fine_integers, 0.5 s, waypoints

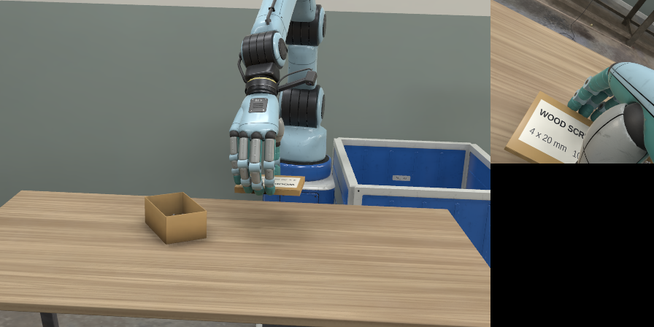R 332 744 833, -12 1 -99, 16 99 0, 80, tips 18 7 148, 25 105 149, 5 105 149, -15 105 145, -33 102 130. Camera 330 1950 1202, 4 -96 -27, -100 -5 3
33201,74359,83335,-2403,-30154,-79,8012,1806,707,14800,2513,10477,14916,498,10521,14884,-1487,10522,14458,-3296,10204,13001

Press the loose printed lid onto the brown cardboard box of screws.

48100,77000,86266,-11438,-27464,168,6490,1800,1252,14812,2513,10250,14922,498,10385,14879,-1486,10431,14458,-3261,10220,12980
